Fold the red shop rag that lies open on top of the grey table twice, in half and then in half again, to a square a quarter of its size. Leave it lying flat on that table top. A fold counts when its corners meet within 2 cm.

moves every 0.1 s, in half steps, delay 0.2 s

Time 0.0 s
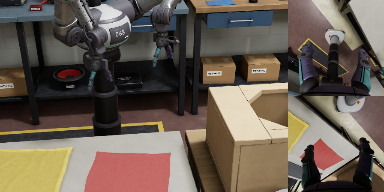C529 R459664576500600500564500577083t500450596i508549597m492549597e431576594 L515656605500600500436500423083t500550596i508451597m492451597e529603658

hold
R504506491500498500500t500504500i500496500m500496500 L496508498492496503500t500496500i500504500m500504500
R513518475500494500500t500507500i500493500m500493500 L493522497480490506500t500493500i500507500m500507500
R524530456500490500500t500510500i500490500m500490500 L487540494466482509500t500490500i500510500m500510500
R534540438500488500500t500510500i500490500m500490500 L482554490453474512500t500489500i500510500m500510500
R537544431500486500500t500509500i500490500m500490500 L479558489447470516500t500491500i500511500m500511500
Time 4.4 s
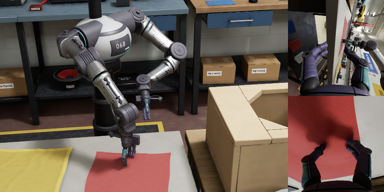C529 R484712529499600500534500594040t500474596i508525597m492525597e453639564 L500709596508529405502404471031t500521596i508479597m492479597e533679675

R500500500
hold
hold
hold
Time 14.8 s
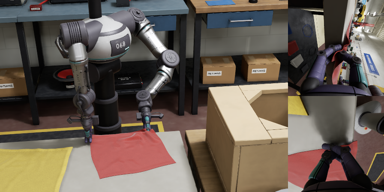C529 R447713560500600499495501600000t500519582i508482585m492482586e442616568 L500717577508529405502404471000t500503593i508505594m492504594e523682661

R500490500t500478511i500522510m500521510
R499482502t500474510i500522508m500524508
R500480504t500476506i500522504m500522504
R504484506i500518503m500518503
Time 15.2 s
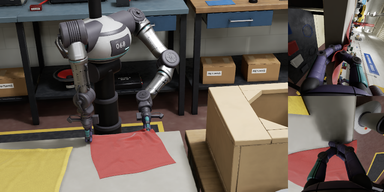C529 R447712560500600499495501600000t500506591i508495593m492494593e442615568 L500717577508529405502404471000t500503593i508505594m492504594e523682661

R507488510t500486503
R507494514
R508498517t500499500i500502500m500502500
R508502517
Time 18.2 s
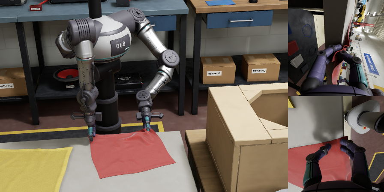C529 R449712565500600500495500600016t500485596i508513597m492513597e448614570 L500717577508529405502404471000t500503593i508505594m492504594e523682661

Ri500503501
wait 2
Ri500503501m500503501
hold
Ri500503501
Rt500503500i500497500m500497500
Rt500505500i500495500m500495500
Rt500505500
Rt500505500i500496500m500495500
Rt500504500i500496500m500496500
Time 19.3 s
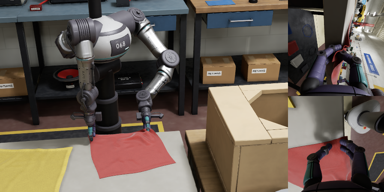C529 R449712564500600499495501600013t500488596i508511596m492512597e448614571 L500717577508529405502404471000t500503593i508505594m492504594e523682661

Rt500504500i500496500m500496500
Rt500504501m500496501
Rt500503501i500497501m500497501
Rt500498501i500497501m500496501
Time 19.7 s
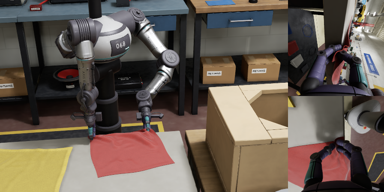C529 R449713564500600499495501600000t500494595i508505596m492505596e448614571 L500717577508529405502404471000t500503593i508505594m492504594e523682661

Ri500495500m500495500
Ri500495500m500494500
Ri500495500m500495500
Rt500501500m500499500
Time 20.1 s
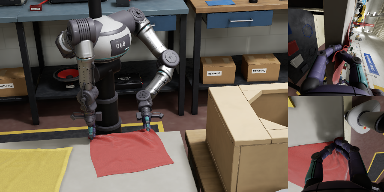C529 R449712565500600499495501600000t500494596i508504597m492503597e448614571 L500717577508529405502404471000t500503593i508505594m492504594e523682661

Rt500515492i500490494m500489494
Rt500527481i500481486m500480486
Rt500532471i500475479m500474478
Ri500477481m500475479
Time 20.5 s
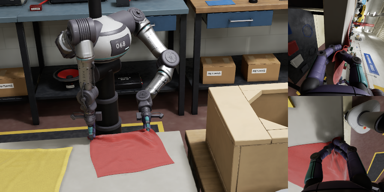C529 R449712564500600499495501600000t500493596i508500596m492500597e448614571 L500717577508529405502404471000t500503593i508505594m492504594e523682661

Rt500529473
Ri500479483
Rm500476480
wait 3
Rt500528474
L500498500
R496488505504504502500 L501480503
R496468509508510501500 L501458507504498500500
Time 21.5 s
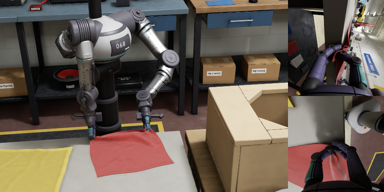C529 R449713564500600499495501600000t500496594i508498595m492499596e448615570 L500717577508529405502404471000t500503593i508505594m492504594e523682661

R495440515514516502500 L501430513508498501500
R494420519518518504500m500476481 L501410518508500501500
R491412525520520504500 L502400521509502500500m500521483
R493410525522522505500e418458538 L504398521511500500500
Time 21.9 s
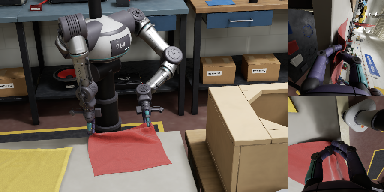C529 R448706566499600505501495600000t500496594i508497595m492499596e438609571 L501709578509532406503405468000t500503593i508505594m492504594e528677661

R493406525522522505500 L504396521511500500500
R492402527523522508500e462454557 L502396521511500500500
R490400528522520510500e532434586 L500398520511500500500
R492400527522518510500e590428609 L501400518510500502500
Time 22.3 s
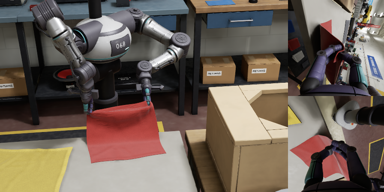C529 R447687571498598520517481597000t500496595i508498595m492499596e419600578 L501688583508539408503408461000t500503593i508505594m492504594e536661661

R500400526518518508500e601450612 L504400517510498502500
R500402526519518506500e587474599 L503402514510498502500
R497416523517514505500e564490574 L500416511508498501500
R497434516513512506500e543498547 L501436507506500501500
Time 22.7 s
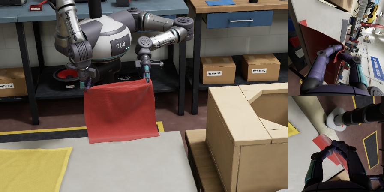C529 R446666577496593535531468589000t500496595i508498595m492499596e431587599 L501666587507546411503411454000t500503593i508505594m492503594e539643661

R498476505504508506500e526502520 L503478499
R499518493495502502500e518504495 L505520489
R499548471485498500500 L507548470
R501558452478496499500 L506558452
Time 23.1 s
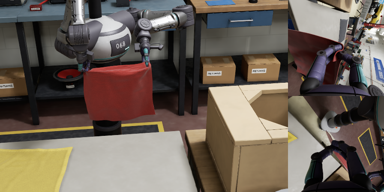C529 R446653581497590544540461583000t500496595i508497595m492499596e441586610 L501654589507550414503413450000t500503593i508505594m492504595e539632662

R502540435478492499500 L508542438
R504516421479488497500 L508514427
R505500415479486497500 L509498425
R504496412479486497500 L509494425
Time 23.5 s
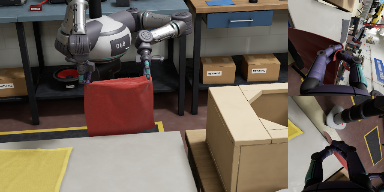C529 R447662572498595532537470588000t500495595i508497595m492499596e443588603 L501663580507550414503414450000t500503593i508505594m492504595e537639657

R504494412479486497500e505520459 L508492427
R505496415482486496500 L510494428
R505516430481488498500 L509516439497498501500
R501544448483492499500 L507542453496498500500
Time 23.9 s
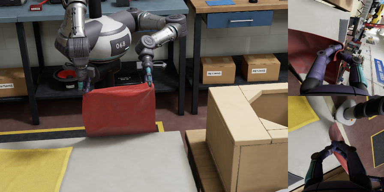C529 R448661552499598517526483595000t500495595i508497595m492499596e442592592 L503662563507550414504414450000t500503593i508505594m492504595e528638646

R501558459483494499500e494524460 L505558463494498499500
R501562463484494502500e487524459 L505560465494500499500
R499554467485496500500e487522464 L505554469494500499500
R499544473487496499500e489520471 L506542476
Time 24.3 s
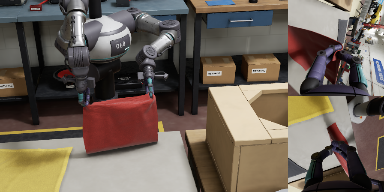C529 R449668543501600508521492598000t500495595i508497595m492499596e442595586 L504669554507548413504412452000t500503593i508505594m492504595e524643642

R500526485e493514482 L504526486
R498512495497498503500e497506492 L504512495
L503506499
R498502499
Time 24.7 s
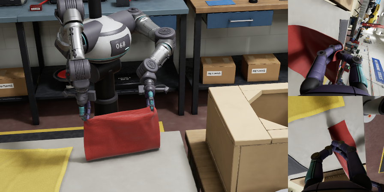C529 R450676537501600500518499598000t500495595i508497594m492499596e439599580 L504677549507546411503411454000t500503593i508505594m492504595e519649639

hold
hold
hold
hold
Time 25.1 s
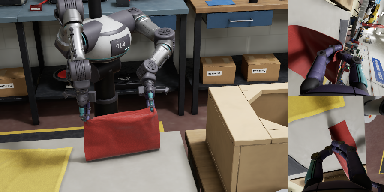C529 R450676537501600500518500598000t500495595i508497594m492499596e439599580 L504677549507546411503411454000t500503593i508505594m492504595e519649639

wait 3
R503518484499496502500 L505516493494498499500
R507538468499490502500e493536462 L506532485487498499500
R511560450499486502500e487558444 L506550476481500498500
R514570443498484499500 L503562473478500499500
R510574456497486501500 L503572479
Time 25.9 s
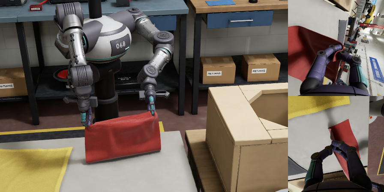C529 R452683532500600500512500599000t500495595i508497594m492499596e438606573 L505683546508538408503408462000t500503593i508505594m492504595e516656638

R505570478497488501500 L501576492500500500500
R499558508e493532482 L497562507514500502500
R493546532 L495546517523500502500
R491540546 L495536522528500501500
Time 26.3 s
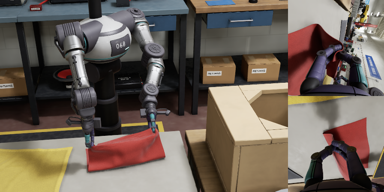C529 R453696526500600499504501600000t500495595i508497594m492498596e439616567 L505696543508535407503406465000t500503593i508505594m492504595e507665637

R490540548500498500500 L497530521528500501500
R488540547 L496528520527500503500
R488540547 L494528519525500502500
R490532542 L495524517521500503500
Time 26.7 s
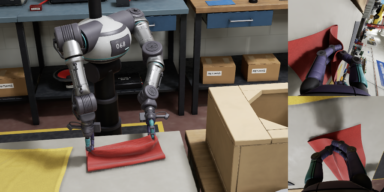C529 R451706536500600499503501600000t500495595i508497594m492498596e438618566 L504705548507555417504416445000t500503593i508505594m492504595e506662635

R493524530 L497516512516500503500
R495512515 L499508506
R498504505
L499500502
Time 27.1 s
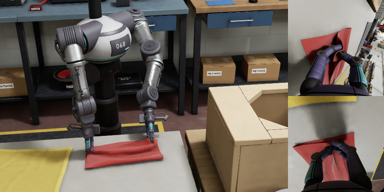C529 R449712543500600499503501600000t500495595i508497594m492498596e439619565 L503709550506564423505423436000t500503593i508505594m492504595e506661635

hold
hold
hold
hold
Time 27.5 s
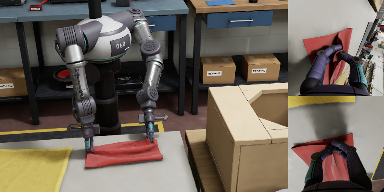C529 R449712543500600499503501600000t500495595i508497594m492498596e439619565 L503709551506564424505423436000t500503593i508505594m492504595e506661635

L499500508
L497500516
L496500520
L496498520
hold
